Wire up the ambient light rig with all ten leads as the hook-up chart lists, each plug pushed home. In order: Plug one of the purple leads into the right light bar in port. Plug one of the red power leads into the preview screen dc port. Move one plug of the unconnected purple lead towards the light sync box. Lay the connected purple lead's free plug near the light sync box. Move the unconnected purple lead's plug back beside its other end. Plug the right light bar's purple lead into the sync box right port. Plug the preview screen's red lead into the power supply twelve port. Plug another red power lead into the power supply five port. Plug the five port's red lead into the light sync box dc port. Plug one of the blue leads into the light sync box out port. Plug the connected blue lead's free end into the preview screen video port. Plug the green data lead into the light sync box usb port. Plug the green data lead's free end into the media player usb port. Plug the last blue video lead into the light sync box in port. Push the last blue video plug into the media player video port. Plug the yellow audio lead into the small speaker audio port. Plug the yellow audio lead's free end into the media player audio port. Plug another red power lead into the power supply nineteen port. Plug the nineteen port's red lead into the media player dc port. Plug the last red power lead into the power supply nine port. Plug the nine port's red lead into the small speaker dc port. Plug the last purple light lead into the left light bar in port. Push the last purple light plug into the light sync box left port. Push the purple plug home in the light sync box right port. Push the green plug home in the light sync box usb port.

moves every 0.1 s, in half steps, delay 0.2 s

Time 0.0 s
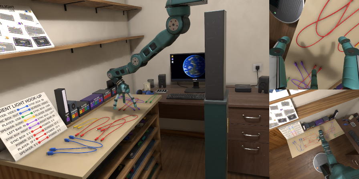C514 R473622642500600500409500541148t500416653i573542653m427542653e506540613

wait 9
R497504500503500503500
R480518498515504514500t500506500i495497500m505497500
R466534493528508526500t500512500i490494500m510494500
R459532476535512533500t500511500i490494500m510494500
R459522456537516537500t500509500i491495500m509495500
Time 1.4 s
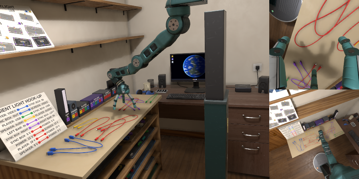C514 R471624643496600505409494542148t500417653i572541653m428541653e508544611

R456510438536518541500t500506500i491495500m509495500
R454492414532520545500t500505500i491495500m509495500
R456474394526522551500t500505500i491495500m509495500
R463460381516520553500t500507500i491495500m509495500
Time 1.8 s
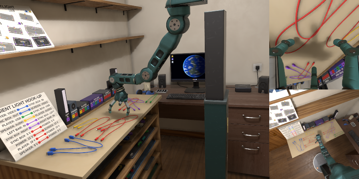C514 R461629635473591532420460545121t500431653i559534653m441534653e521563594

R468450378508518551500t500508500i491495500m510494500
R468446381498516547500t500508500i490494500m510494500
R467444385491514546500t500508500i490494500m510494500
R470440388485514543500t500508500i490494500m510494500
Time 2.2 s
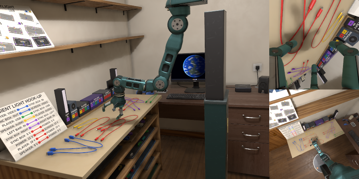C514 R452620611449570550449429548099t500438653i548528653m452528653e537573577

R476436388478512542500t500508500i490494500m510494500
R480432386472512539500t500508500i489494500m511494500
R483430386466512537500t500511500i489494500m511494500
R484428387462512533500t500512500i489493500m511493500
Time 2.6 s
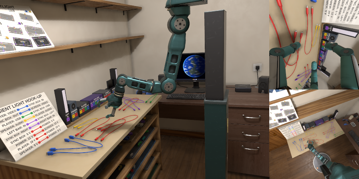C514 R445607586434557549480423561074t500448653i537521653m464521653e544575570

R486426389457512531500t500513500i489493500m511493500
R486424389452512529500t500513499i489493499m511494499
R483422392447512525500t500513499i494497499m506497499
R482420396443510521500t500513500i495497500m504497500
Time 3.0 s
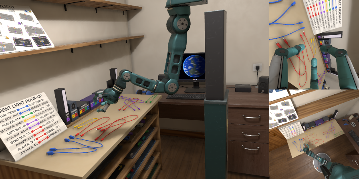C514 R442591561425551542504441581045t500462653i524514653m476514653e545575567

R482420399440510515500t500511500i498499500m502499500
R480422397437508510500t500505498i489494496m511494496
R482424393434508507500t500502500i499499500m501499500
R483428392431506501500t500504499i495497498m505497498
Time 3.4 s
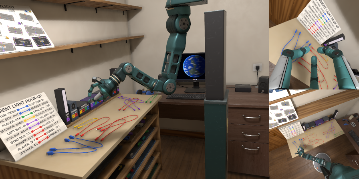C514 R438574537420554526519481596024t500478653i517510653m483510653e539573561

R483428389429504497500t500513495i488493493m512493493
R483428392429504492500t500500501i502501501m498501501
R482430393427502485500t500497502i506504503m494504503
R479432393426498480500i509505504
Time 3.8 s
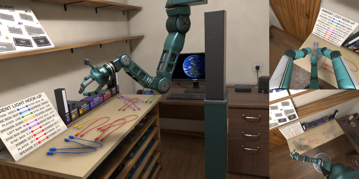C514 R434557513420560501524531592009t500484651i510506650m490506650e530569553

R476436396427498476500
R479442405431496472500
R485454421441496473500
R491474456465498484500
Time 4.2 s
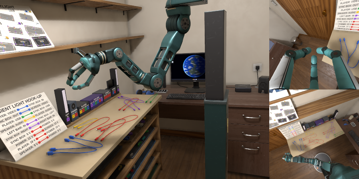C514 R430543488429563467533570563019t500482653i515509652m485509653e520561545

R498492487
R501500501497500500500
hold
hold
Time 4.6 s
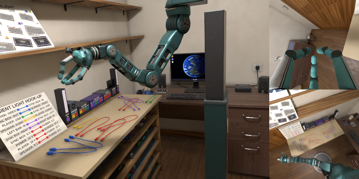C514 R428536477438560449542580543020t500481653i516509652m484509653e515556542

hold
hold
hold
hold
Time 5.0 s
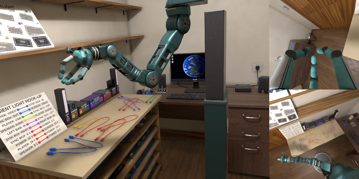C514 R428536477438559449542580543020t500481653i516509652m484509653e515557542

B500500499
B500500494
B500500484
B500500472
R497500503 B500500461
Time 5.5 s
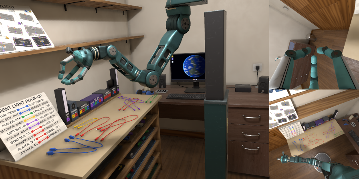C514 R428536478438560449542580542020t500481653i516509652m484509653e515557542

B500500452
R499500504 B500500443
B500500436
R500500503 B500500430
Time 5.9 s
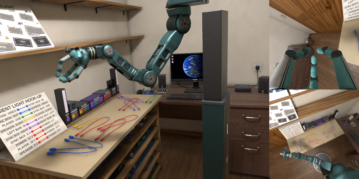C514 R419537495433560456546580538020t500481653i516509652m484509653e513557550

B500500426
B500500423
B500500421
B500500421
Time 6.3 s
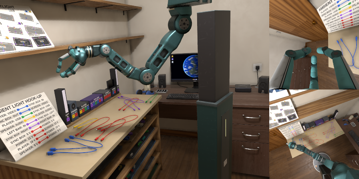C514 R408537530425560471553580527020t500481653i516509652m484509653e512557564

B500500423
B500500426
B500500430
B500500436
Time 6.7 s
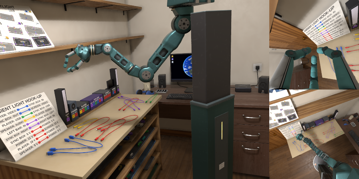C514 R405537572420560489558580514020t500481653i516509652m484509653e514557580

B500500443
B500500453
R500500497 B500500462
B500500473
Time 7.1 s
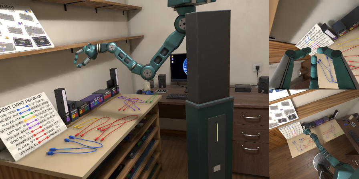C514 R411537606420560505560580502020t500481653i516509652m484509653e519557593

B500500483
R498500496 B501500494
B509500499
B522500501
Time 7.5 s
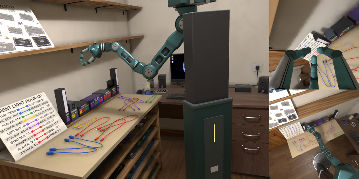C514 R415537621421560512560580497020t500481653i516509652m484509653e521557598

B537500501
B548500501
B556500500
B560500500
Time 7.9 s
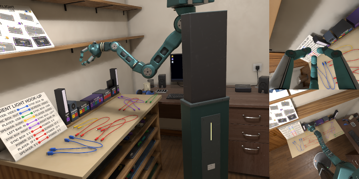C514 R413536627420559513559580498020t500481653i516509652m484509653e519557606

B559500500
B554500501
B545500501
B533500500
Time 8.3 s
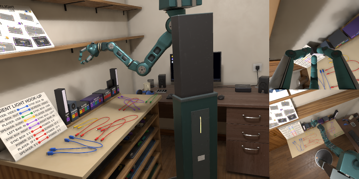C514 R405537653421560512560580497020t500481653i516509652m484509653e511557630

B519500500
B506500498
B500500490
B499500477
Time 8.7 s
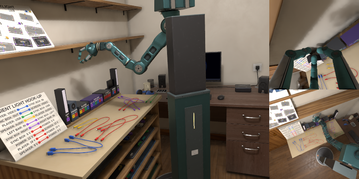C514 R400537668421560512560580497020t500481653i516509652m484509653e507557644

R503498500 B499500464
B500500452
R500502511 B500500443
B500500435
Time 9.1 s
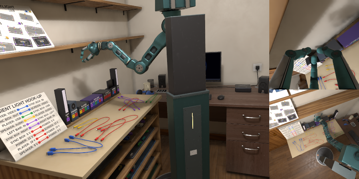C514 R404536675421559517559580494020t500481653i516509652m484509653e509557648

R503498500 B500500429
B500500425
B500500423
B500500424
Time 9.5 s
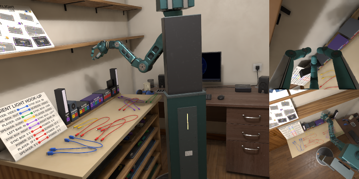C514 R420537707426560531557580482020t500481653i516509652m484509653e517557658

B500500425
B500500430
B500500437
B500500446
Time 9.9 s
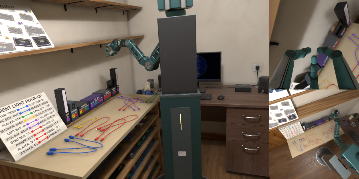C514 R446537737435560547552580470020t500481653i516509652m484509653e530557668

R498500496 B500500455
B500500467
B500500479
R497500500
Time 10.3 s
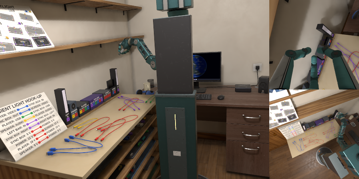C514 R469536756444559558546580462020t500481653i516509652m484509653e540557673

R497500497
hold
hold
hold
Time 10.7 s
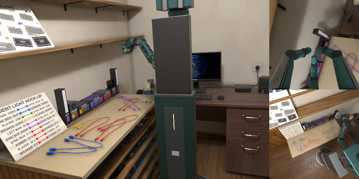C514 R475537759446560560544580460020t500481653i516509652m484509653e543557674

hold
hold
R500504500
R500510500e500510500
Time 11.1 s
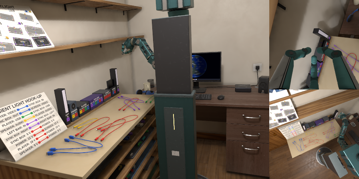C514 R474537759446560560544580460020t500481653i516509652m484509653e542557674

R500518500e499520501
R500524500e499528501
R500530500e500532500
R500538500e501538499
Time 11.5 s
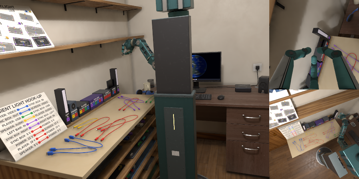C514 R474539759446560560544580460020t500481653i516509652m484509653e542559674

R500546500e501542499
R500552500e503546497
R500548500e503546497
R500544500e501544499
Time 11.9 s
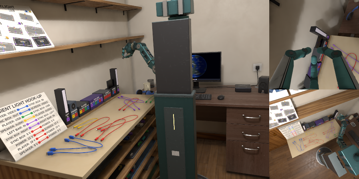C514 R474547759446560560544580460020t500481653i516509652m484509653e543567674

R500540500e500542500
R500544500e501542499
R500540500e500540500
R501540499e500540500
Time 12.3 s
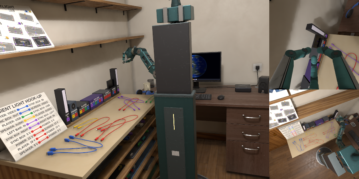C514 R474558759446560560544580460020t500481653i516509652m484509653e543577673

R501538499e500540500
R501538501e499540501
R501540501e499540501
R500540500e500542500
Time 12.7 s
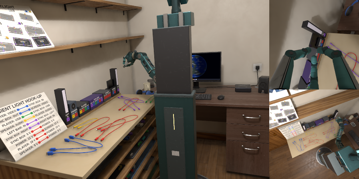C514 R474567759446560560544580460020t500481653i516509652m484509653e543585673

R500542500e500542500
R500540500e500542500
R500540500e500540500
R500538500e500540500
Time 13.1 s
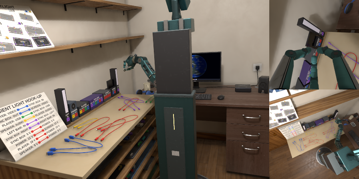C514 R474575759446560560544580460020t500481653i516509652m484509653e543594673

R500542500e500542500
R500542500e500542500
R500542500e500542500
R500540500e500542500
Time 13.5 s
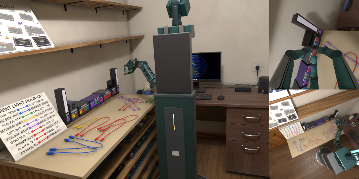C514 R474584759446559560544580460020t500481653i516509652m484509653e543603673

R500542500e500542500
R500542500e500542500
R501544499e500542500
R501542499e500542500
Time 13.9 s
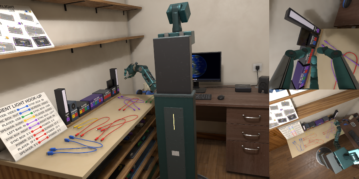C514 R474593759446559560544580460020t500481653i516509652m484509653e543612673

R500538500e500540500
R500538500e499540501
R500542500e500542500
R500542500e500542500
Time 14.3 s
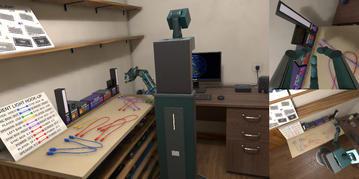C514 R474603759446560560544580460020t500481653i516509652m484509653e543622673

R500540500e500540500
R500538500e500540500
R500540500e500540500
R500538500e499540501
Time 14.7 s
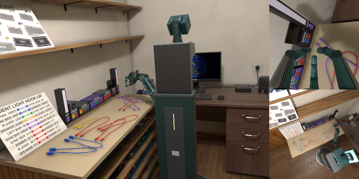C514 R474611759446560560544580460020t500481653i516509652m484509653e543631673

R500532500e497538503
R500522500e497530506
R500516500e499520501
R501510499
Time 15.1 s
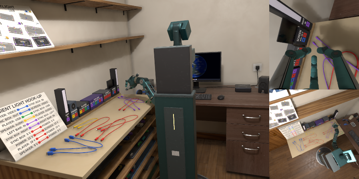C514 R474619759446560560544580460020t500481653i516509652m484509653e543639674

hold
hold
hold
R476520541488500492500
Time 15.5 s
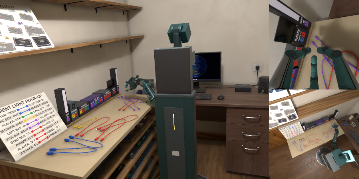C514 R474622759446559560544580460020t500481653i516509652m484509653e542642674

R454540580475500483500
R450552581468502479500
R460556561468502479500
R477534531481500485500
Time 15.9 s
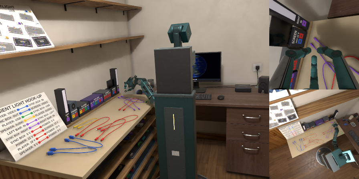C514 R469626767450568554549574453020t500481653i516509652m484509653e538634680

R495508509
R500500500500500500500
hold
R497504503
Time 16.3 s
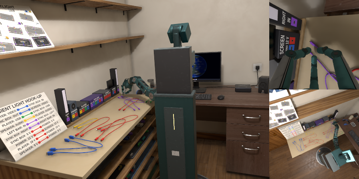C514 R464634775458580543556560443020t500481653i516509652m484509653e533621688

R485518519500498500500
R474534534
R479542532500498500500
R487542520
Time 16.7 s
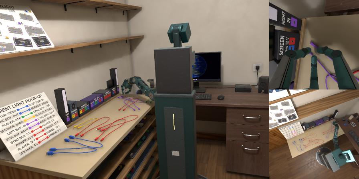C514 R463636776458580543556560443020t500481653i516509652m484509653e532620689

R495528509
R500514500
hold
hold
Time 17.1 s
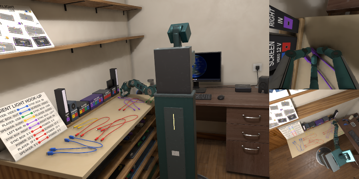C514 R459643781457580542557560443019t500481653i515509652m485509652e531614692

Ri492495500m509495499
Ri485491492m516491491
Ri487492492m514492492
hold
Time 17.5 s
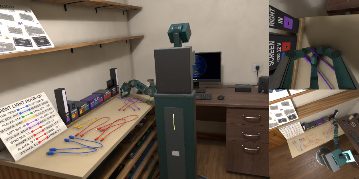C514 R460643781457580543556561444017t500481653i514508652m487508652e531614692

Ri492496494
Ri492496495
R500502500m508496495
hold
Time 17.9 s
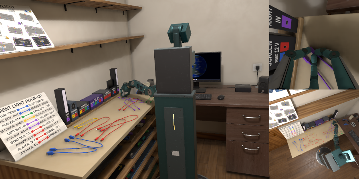C514 R460644781458580543557560444009t500481653i509505650m492505650e531614692

hold
R500492500
R504482498
R515466495
R529458489
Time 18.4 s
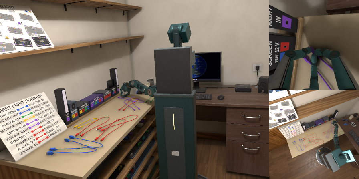C514 R460643781458580542557560443009t500481653i509505649m492505650e531614692

R535454486
R535456489
R535456489
R535458486
